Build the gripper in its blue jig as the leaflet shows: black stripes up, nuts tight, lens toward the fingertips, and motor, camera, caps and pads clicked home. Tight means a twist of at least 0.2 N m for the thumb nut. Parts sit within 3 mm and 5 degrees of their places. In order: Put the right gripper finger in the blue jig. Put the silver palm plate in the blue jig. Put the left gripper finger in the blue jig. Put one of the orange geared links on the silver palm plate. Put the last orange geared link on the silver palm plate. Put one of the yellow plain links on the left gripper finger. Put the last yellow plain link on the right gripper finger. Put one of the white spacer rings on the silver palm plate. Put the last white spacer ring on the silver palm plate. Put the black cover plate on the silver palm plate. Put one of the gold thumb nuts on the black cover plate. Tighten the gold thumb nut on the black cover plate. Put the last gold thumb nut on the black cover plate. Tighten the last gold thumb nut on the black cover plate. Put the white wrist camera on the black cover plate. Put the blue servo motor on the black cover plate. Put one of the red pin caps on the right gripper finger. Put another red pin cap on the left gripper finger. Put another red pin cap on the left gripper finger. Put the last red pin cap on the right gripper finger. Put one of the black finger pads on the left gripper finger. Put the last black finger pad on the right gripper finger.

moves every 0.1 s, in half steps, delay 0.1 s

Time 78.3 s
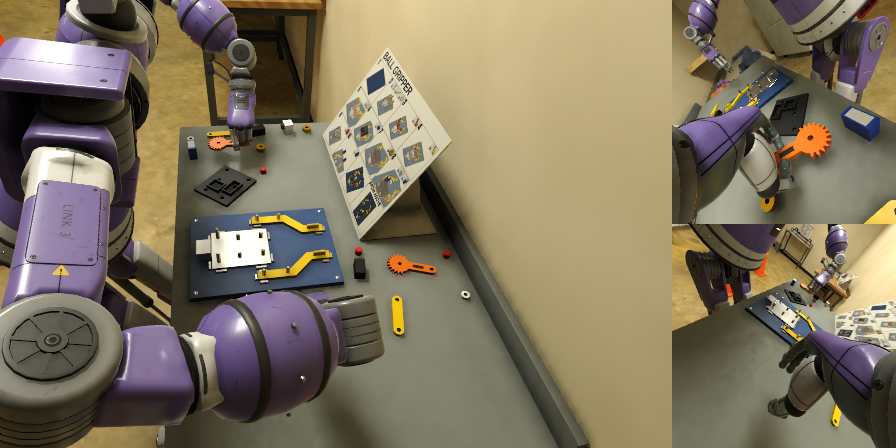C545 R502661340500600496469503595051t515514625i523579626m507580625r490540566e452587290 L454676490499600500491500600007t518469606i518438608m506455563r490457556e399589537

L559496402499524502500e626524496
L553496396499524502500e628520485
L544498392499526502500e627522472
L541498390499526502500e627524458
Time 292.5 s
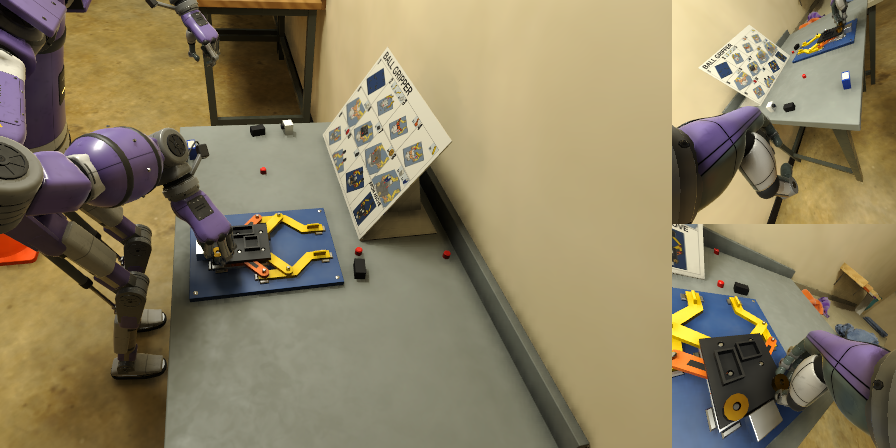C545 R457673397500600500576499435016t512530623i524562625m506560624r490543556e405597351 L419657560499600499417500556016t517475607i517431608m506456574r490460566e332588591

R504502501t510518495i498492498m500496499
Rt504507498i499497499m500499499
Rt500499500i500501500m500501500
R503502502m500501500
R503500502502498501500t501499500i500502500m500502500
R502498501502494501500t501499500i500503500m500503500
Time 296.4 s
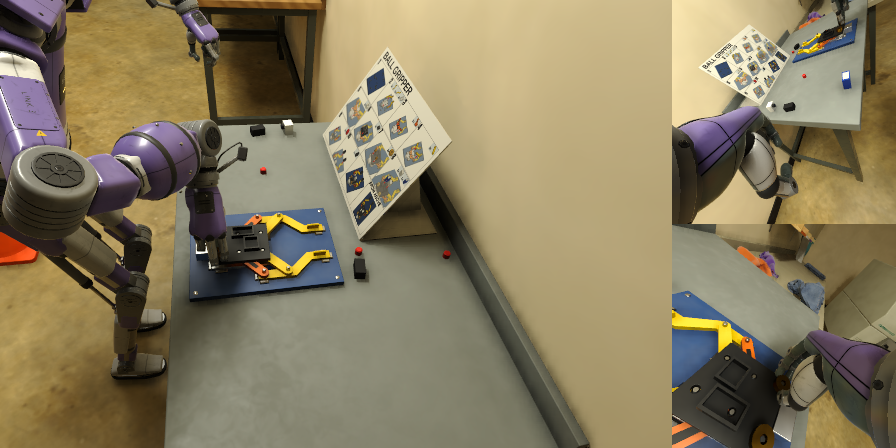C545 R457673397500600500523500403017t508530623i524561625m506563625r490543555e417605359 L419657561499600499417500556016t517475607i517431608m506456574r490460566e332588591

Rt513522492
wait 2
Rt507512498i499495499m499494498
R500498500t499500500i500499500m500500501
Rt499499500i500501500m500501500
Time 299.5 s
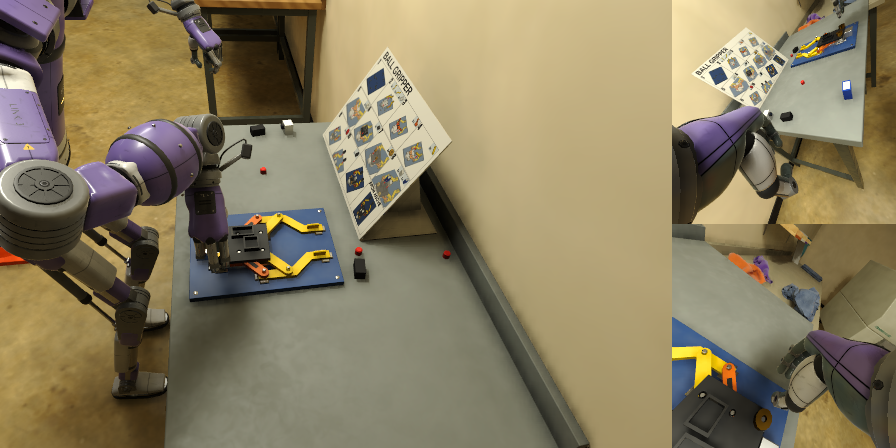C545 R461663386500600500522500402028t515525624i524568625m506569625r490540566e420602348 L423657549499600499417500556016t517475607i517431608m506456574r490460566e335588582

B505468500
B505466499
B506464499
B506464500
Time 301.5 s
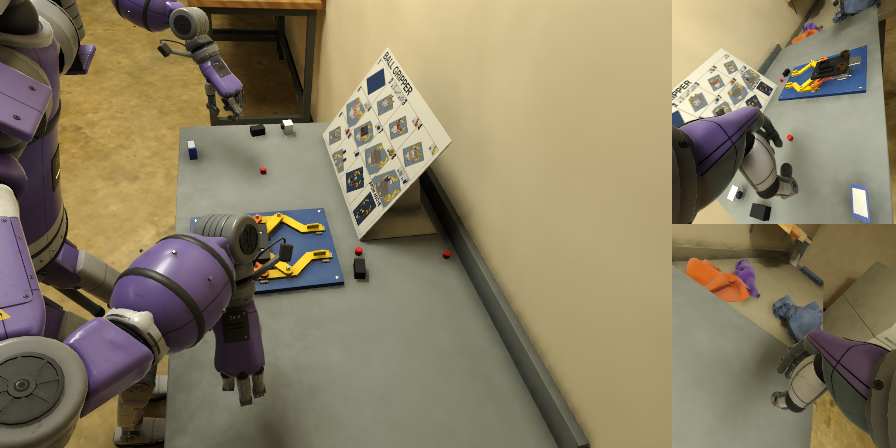C545 R482664328500600500521500402028t515525624i524568625m506569625r490540566e441602289 L445657492499600499417500556016t517475607i517431608m506456574r490460566e358588524

hold
Lt500502503i500497505m500500503
Lt500510512i500486514m499496520
Lt500523518i502474517m498481540
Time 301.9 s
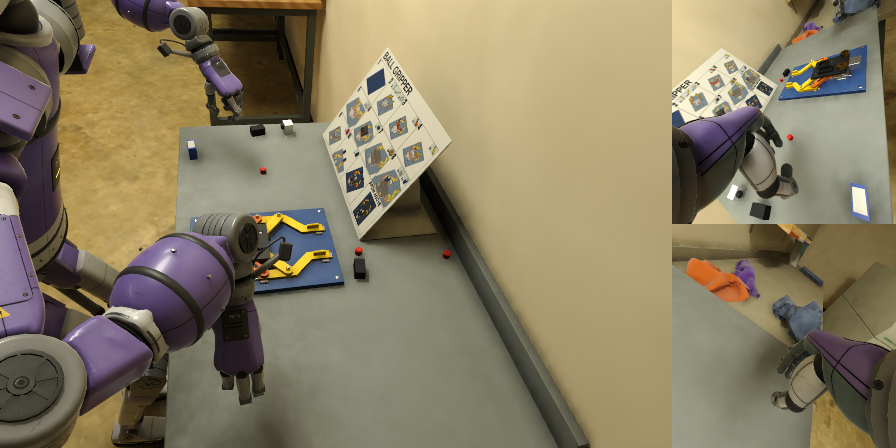C545 R482663329500600500521500402028t515525624i524568625m506569625r490540566e441602289 L445657492499600499417500556019t517477608i517429611m506457577r490460566e358588524

Lt499531513i504470510m499451545
Lt499525505i505482503m501442530
Lt498514499i505493500m502462510
Lt498506498i504497499m501480500
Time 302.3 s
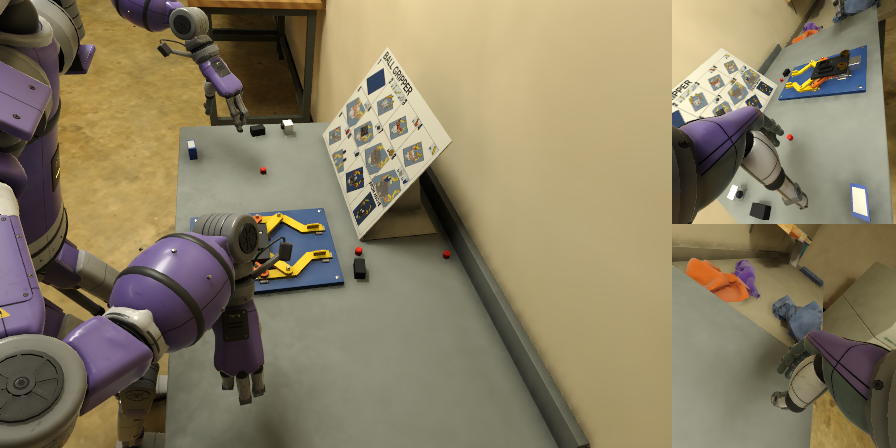C545 R482663328500600500521500402028t515525624i524568625m506569625r490540566e441602289 L445657492499600499417500556096t516510624i522397625m506401626r490460566e358588524

Li502497499
L500500500500498500500t499497501i501500500m500502500
L504494505500488500500t500491501i500506500m500511500
L511488512500476500500t500486501i500511500
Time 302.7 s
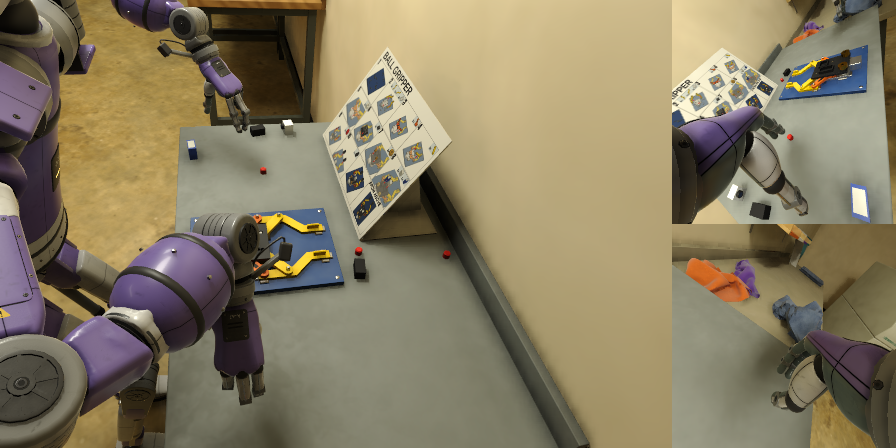C545 R482663329500600500521500402028t515525624i524568625m506569625r490540566e441602289 L445657492499600499416500554096t515510624i524398625m506398626r490460566e358588524

L521492519500460500500t500487500i500510499m500511499
L531502526500442500500t500489500i500509500m500511500
L539510531500430500500t500488500i500512500m500512500
L541514535500424500500t500486500i500513500m500512500
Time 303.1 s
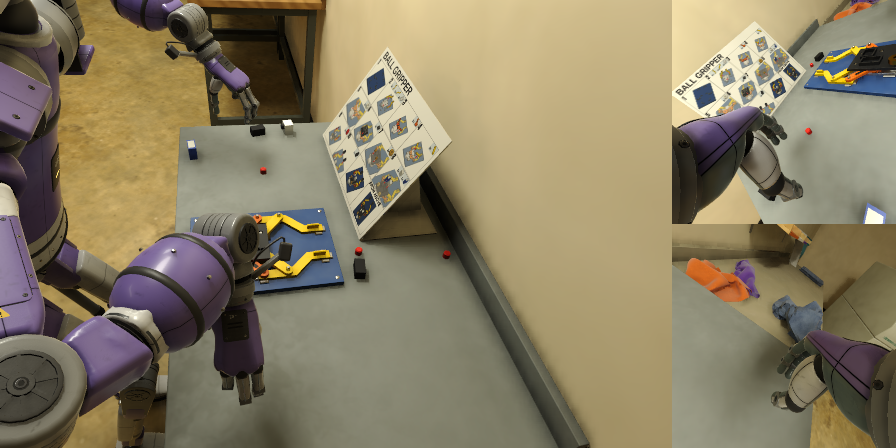C545 R482663328500600500521500402028t515525624i524568625m506569625r490540566e441602289 L450656497499600499402499522067t515494624i523411625m506413625r490460566e358587524

L543514536501420498500i500511500m500507500
L542514538503418499500t500497500i500505500m500505500
L542514538503416499500t500498500i500503500m500503500
L542514538503416499500t500498500i500502500
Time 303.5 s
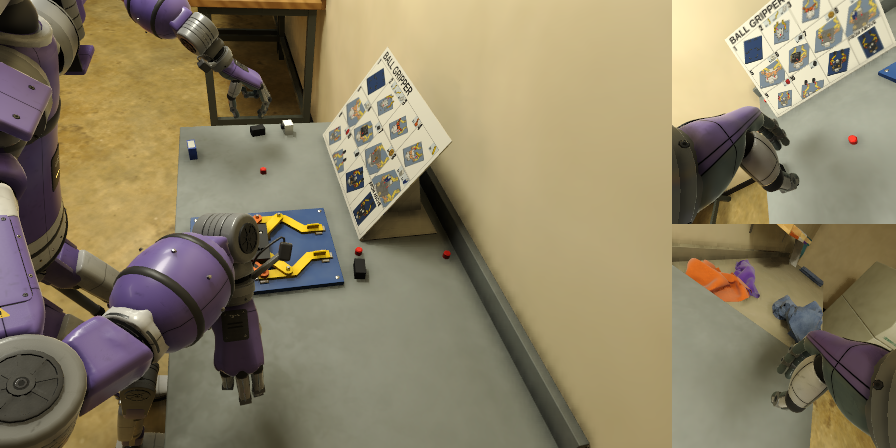C545 R482663328500600500521500402028t515525624i524568625m506569625r490540566e441602289 L459659505500600498407499463045t515483624i523423626m506422625r490460566e369588526

L542514538503418499500t500501500i500501500e601496503
L542514538502418501500t500498500i500502500m500502500
L540514537502418501500t500499500i501500500m500501500
L538518537502416501500t500499500i500499500
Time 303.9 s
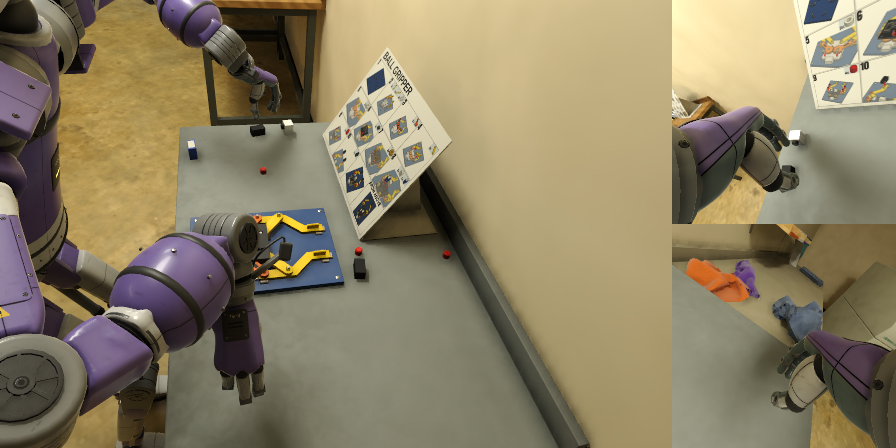C545 R482663328500600500521500402028t515525624i524568625m506569625r490540566e441602290 L470663515501600499454499411041t515482624i524426625m506425625r490460566e395587527

L540514537503418502500i500499500e602504474
L541512535501420503500e599504468
L540514534502426501500e586510466
L531520528502438501500
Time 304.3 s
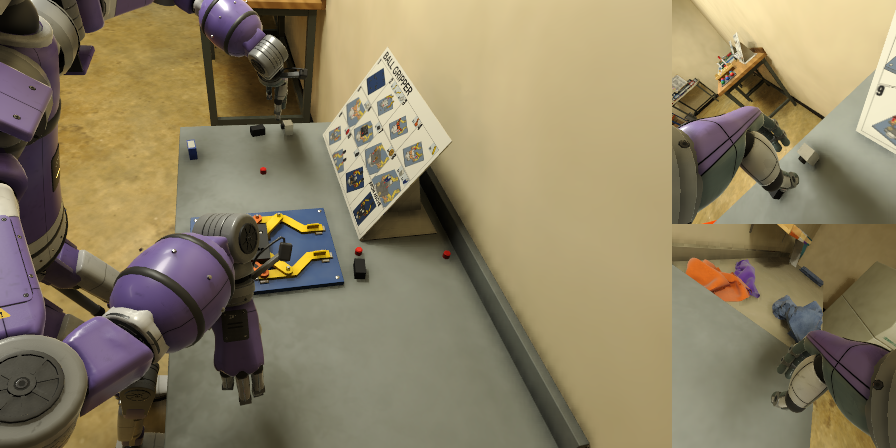C545 R482663328500600500521500402028t515525624i524568625m506569625r490540566e441602289 L479666523501600500512500401042t515482624i524425625m506425625r490460566e415589521

L520524521502456501500
L511522512502476501500
L506516506500490500500
hold
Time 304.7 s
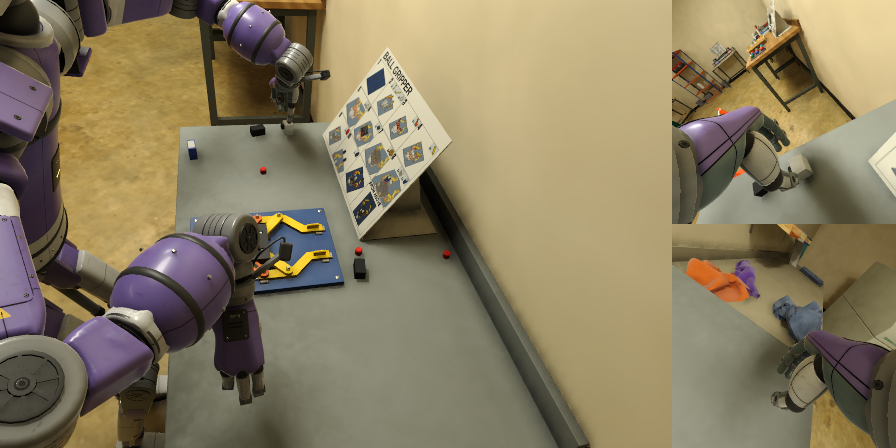C545 R482663329500600500521500402028t515525624i524568625m506569625r490540566e441602289 L482670526500600500534500406042t515482624i524425625m506425625r490460566e422592517

hold
hold
hold
L503514499
L506530499
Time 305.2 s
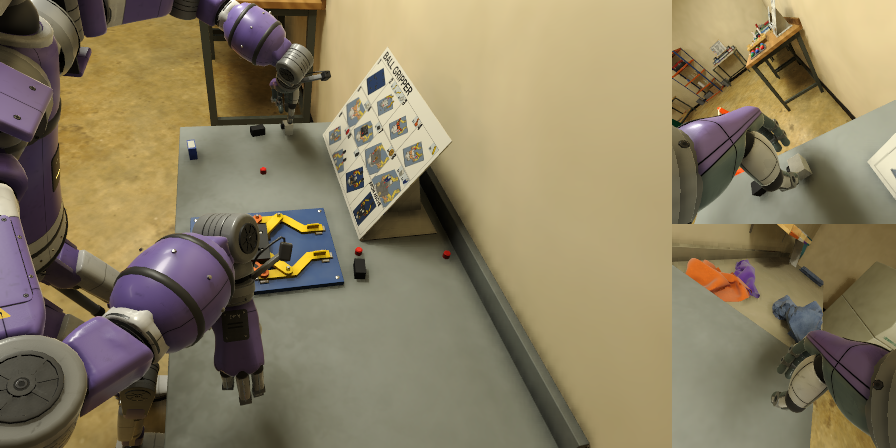C545 R482663328500600500521500402028t515525624i524568625m506569625r490540566e441602289 L482671526500600500534500406042t515482624i524425625m506425625r490460566e423593517

L504534498
L501526498
L498520499
L500514500
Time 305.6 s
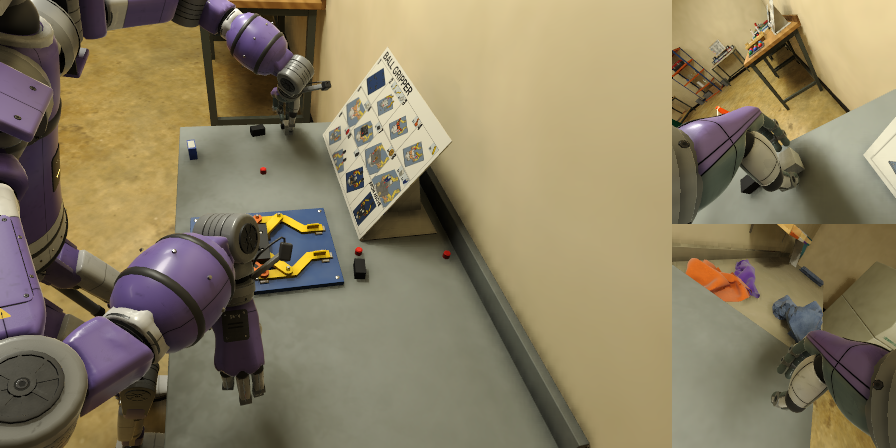C545 R482663328500600500521500402028t515525624i524568625m506569625r490540566e441602289 L482677526500600500534500406042t515482624i524425625m506425625r490460566e425596515

L500510500
hold
L500502500
hold
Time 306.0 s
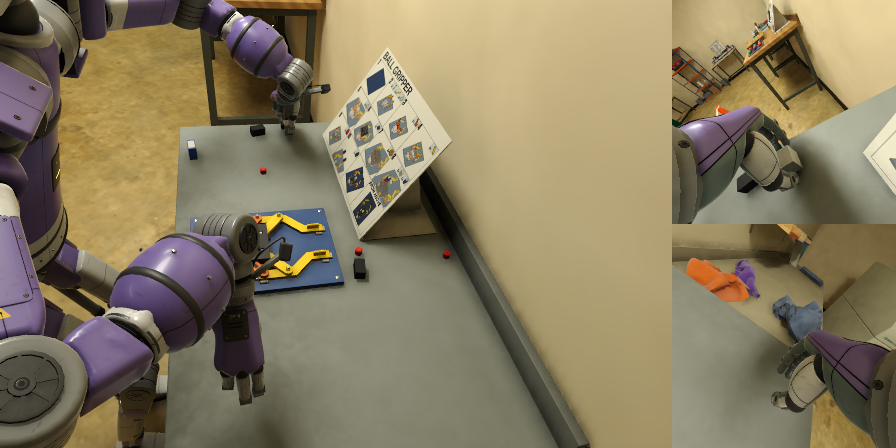C545 R482663328500600500521500402028t515525624i524568625m506569625r490540566e441602289 L482679526500600500534500406042t515482624i524425625m506425625r490460566e425597515

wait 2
Lt500495500i500505500m500505500
hold
Lt500495500i500505500m500505500
Lt500496500i500505500m500505500
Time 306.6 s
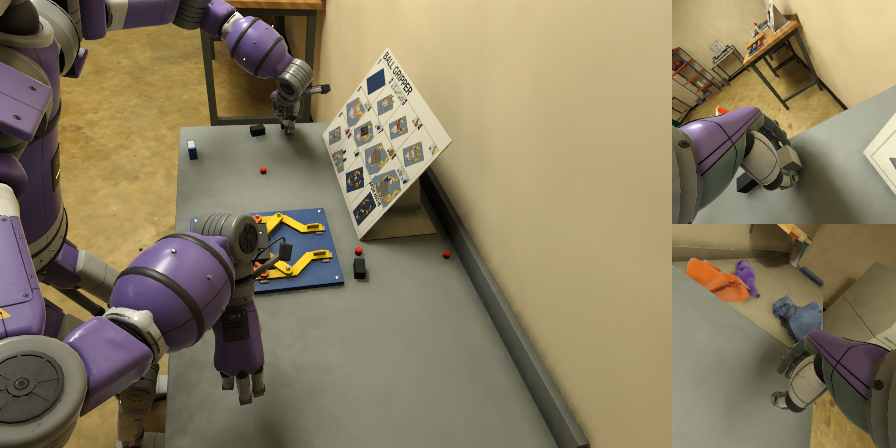C545 R482663328500600500521500402028t515525624i524568625m506569625r490540566e441602289 L482679526500600500534500406035t515478624i524428626m506429625r490460566e425597515

Lt500496500i500505500m500505500
Lt500496500i500505500m500505500
Lt500495500i500506500m500505500
Lt500496499i500502499m500502499
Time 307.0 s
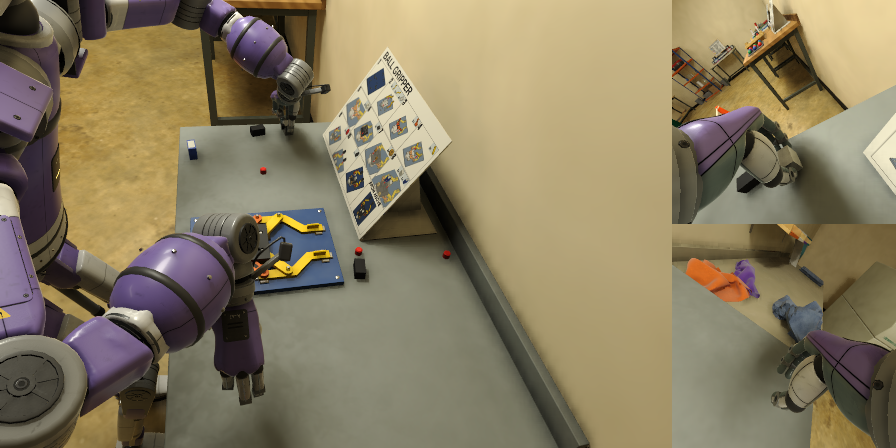C545 R482663328500600500521500402028t515525624i524568625m506569625r490540566e441602289 L482679526500600500534500406026t515475625i524433626m506434626r490460566e425597515

Lt501486496i499506498m500506497r500500498
Lt502476492i498510496m500510495r500500497
Lt502474491i498512496m500511495
Li498513496m500512495r500500497
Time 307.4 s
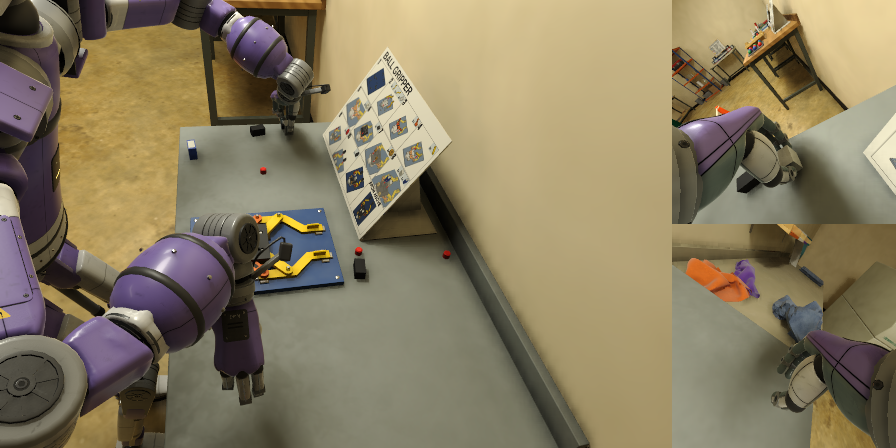C545 R482663329500600500521500402028t515525624i524568625m506569625r490540566e441602289 L482679526500600500534500406022t515473624i523435625m506435625r490460564e425597515

Lr500500497
hold
Lr500500497
hold
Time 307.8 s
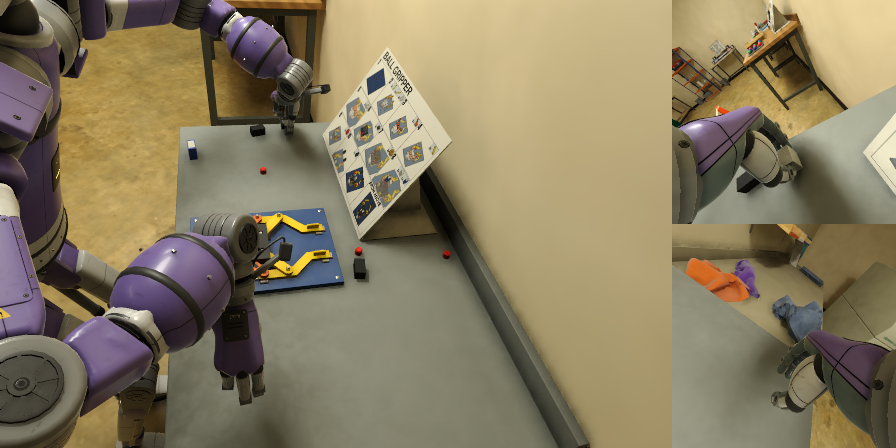C545 R482663328500600500521500402028t515525624i524568625m506569625r490540566e441602289 L482679526500600500534500406022t515472624i523435625m507435625r490460561e425597515

hold
L500496500r500499498
L502492501
L502486501
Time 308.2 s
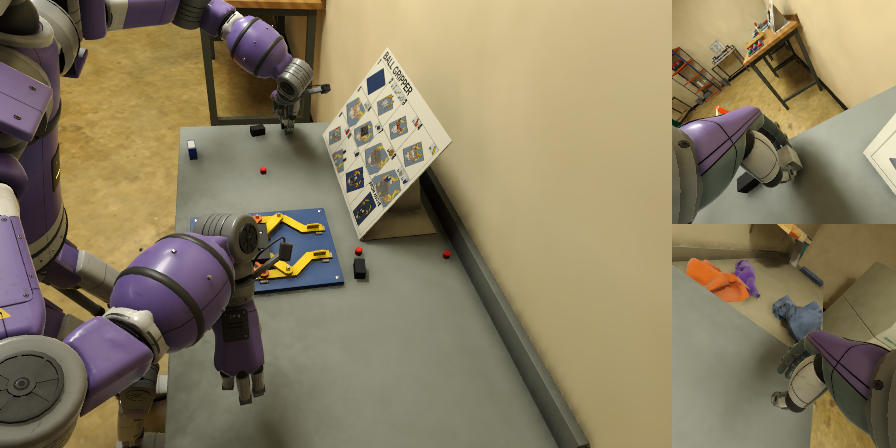C545 R482663328500600500521500402028t515525624i524568625m506569625r490540566e441602289 L482679526500600500534500406022t515472624i523435625m507435625r490459558e425597515

L499482502r500499499
L497476501e498482503
L500476500
L503482499r500499499
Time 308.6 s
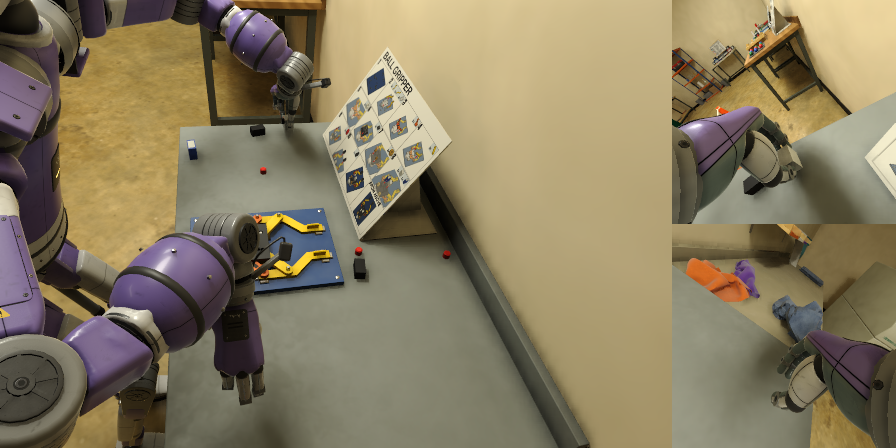C545 R482663329500600500521500402028t515525624i524568625m506569625r490540566e441602289 L482674526500600500534500406022t515472624i523435625m507435625r490458557e424595515

L498496499
hold
hold
L499492487500510500500
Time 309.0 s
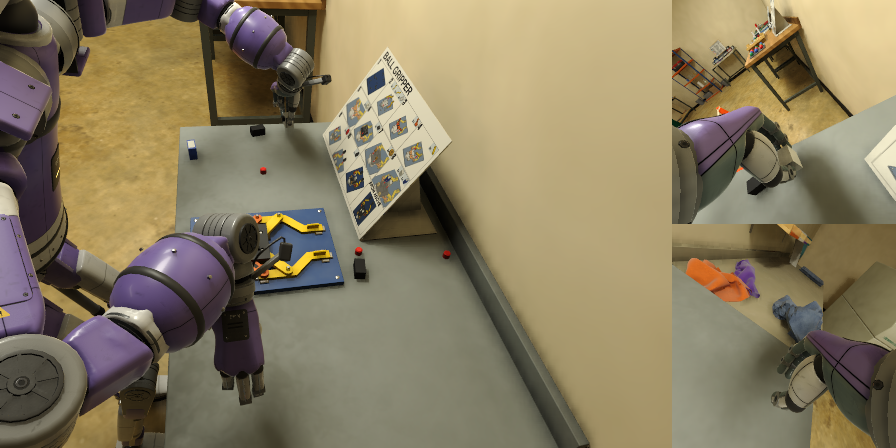C545 R482663329500600500521500402028t515525624i524568625m506569625r490540566e441602289 L482673526500600500534500406022t515472624i523435625m507435625r490457556e424593516

L496486471500524500500
L493490449502540501500
L491496434502552501500
L492498420500562500500
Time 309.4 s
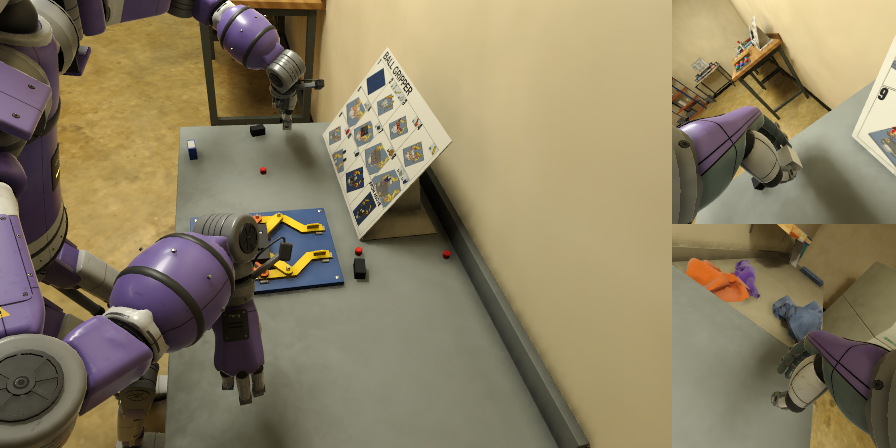C545 R482663328500600500521500402028t515525624i524568625m506569625r490540566e441602289 L481671516500600501507501400022t515472624i523435625m507435625r490457556e420592518

L493496413498568499500e483488510
L493494413499570502500e487488508
L493494411499572502500e491492506
L494496412500572500500e492494504
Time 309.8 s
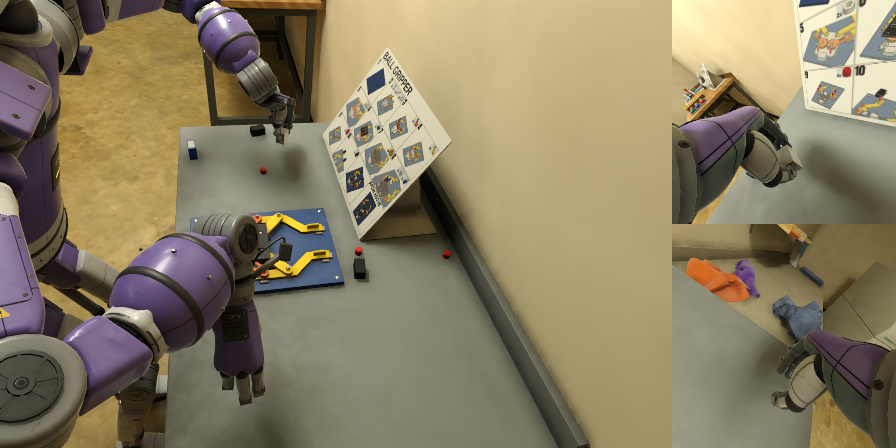C545 R482663328500600500521500402028t515525624i524568625m506569625r490540566e441602289 L480670496500600501455501411022t515472624i523435625m507435625r490457556e418590520

L496496413500572500500e495496504
L495496415497570501500e496494502
L490496411497572501500e497496501
L491490410498570499500e503492499
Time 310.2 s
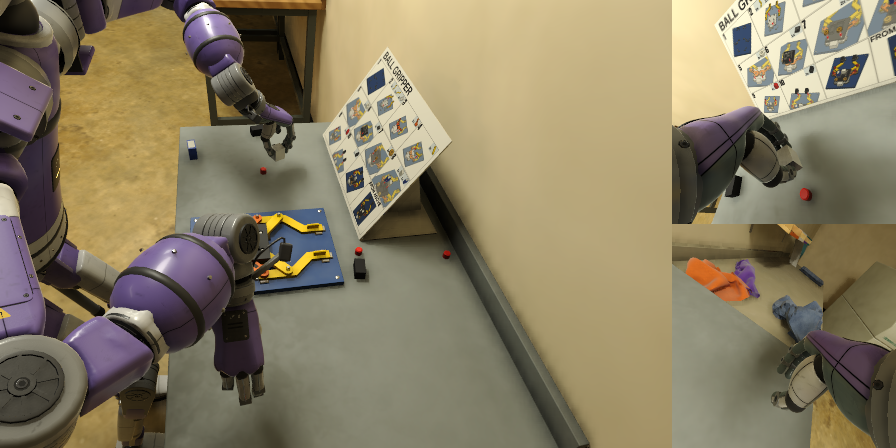C545 R482663328500600500521500402028t515525624i524568625m506569625r490540566e441602289 L479669477500600501415501448022t515472624i523435625m507435625r490457556e417589520

L491490407500572500500e511492495
L491492410500572500500e514492493
L494494412498570499500e518490491
L493494413497570501500e524486485
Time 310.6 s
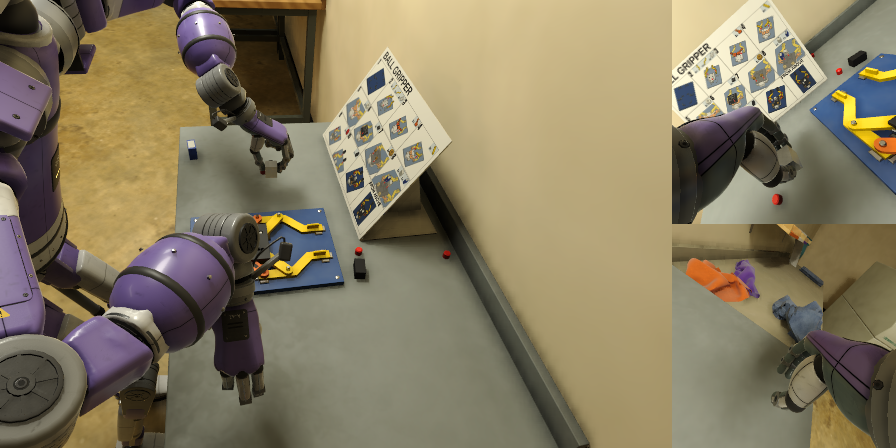C545 R482664328500600500521500402028t515525624i524568625m506569625r490540566e441602289 L477667459501600501400501494022t515472624i523435625m507435625r490457556e420587519

L492492412499572502500e532478481
L493494413500570500500e541476475
L493494411498572499500t503475491i499513496m498513495e551470464
L492492408497572501500e553470456
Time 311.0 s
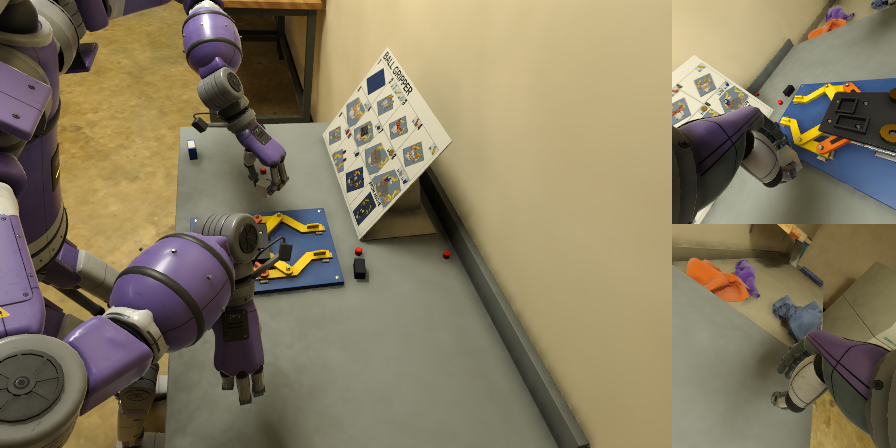C545 R482664329500600500521500402028t515525624i524568625m506569625r490540566e441602289 L475666437501600500415501553022t515472624i523435625m507435625r490457556e430582512

L492490408499572502500e560466444
L495490407499570502500e570444422
L494492409499570502500e576418387
L495494422498560499500e565408368
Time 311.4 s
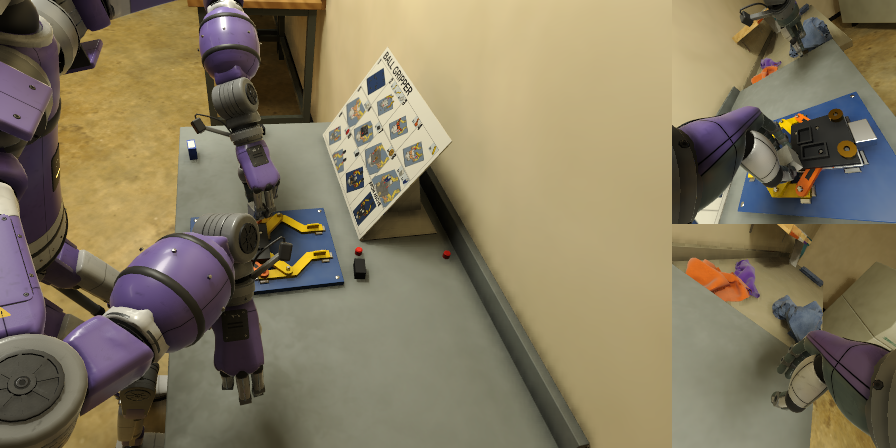C545 R482663329500600500521500402028t515525624i524568625m506569625r490540566e441602289 L473664419500600500449501586022t516472624i524435625m505435625r490457556e441575501

L496502437498548499500
L497514462500534500500
L501516481500518500500
hold
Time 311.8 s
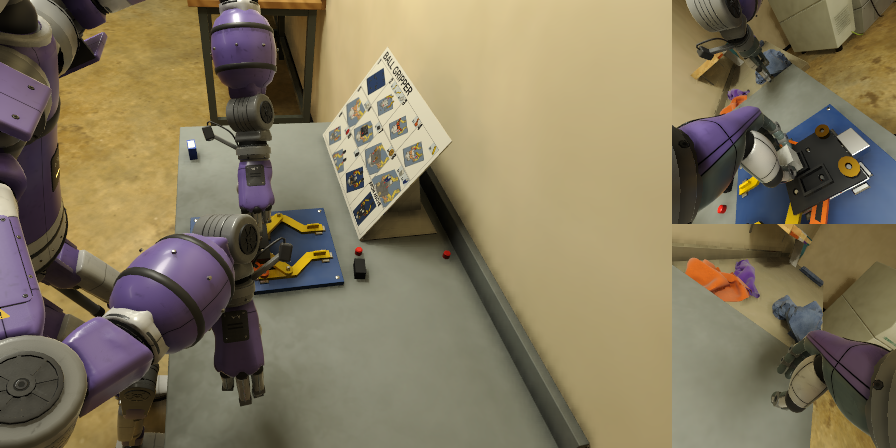C545 R482664328500600500521500402028t515525624i524568625m506569625r490540566e441602290 L473665407501600499480501598022t516472624i524435625m505435625r490457556e452559475

L500504500500502500500
hold
hold
hold
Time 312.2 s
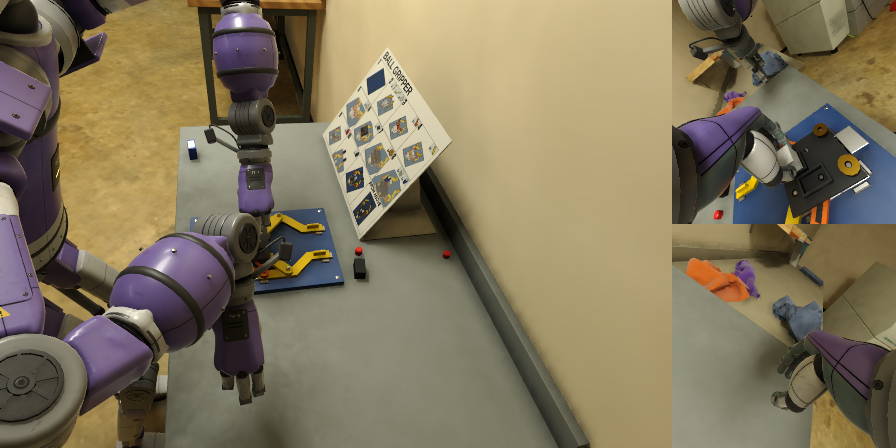C545 R482663328500600500521500402028t515525624i524568625m506569625r490540566e441602289 L473666407501600499482501598022t516472624i524435625m505435625r490457556e453559472

hold
L499500497499502502500
L500502493e503502492
L501504496499502502500e503508499
L498506499m500512495e503508499
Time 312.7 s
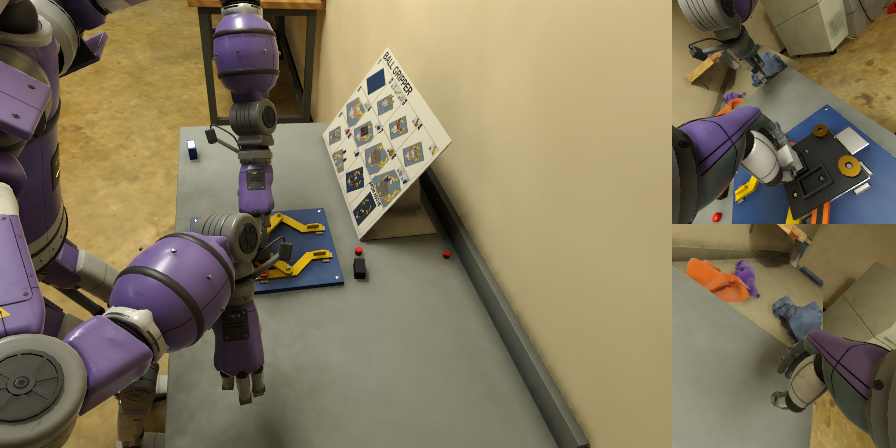C545 R482663328500600500521500402028t515525624i524568625m506569625r490540566e441602289 L473667406500600499483501599022t516472624i524435625m505435625r490457556e454559471

L500506500e502506501
L499506497e502510504
L499506497
L500506500
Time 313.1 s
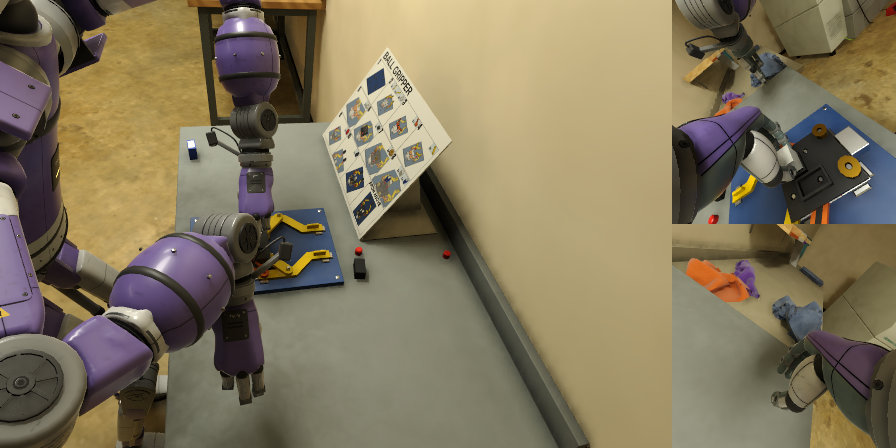C545 R482663329500600500521500402028t515525624i524568625m506569625r490540566e441602289 L472668406500600498483502599022t516473624i524435625m505435625r490457556e454561471

hold
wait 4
L499504502
L498502503
L496502502
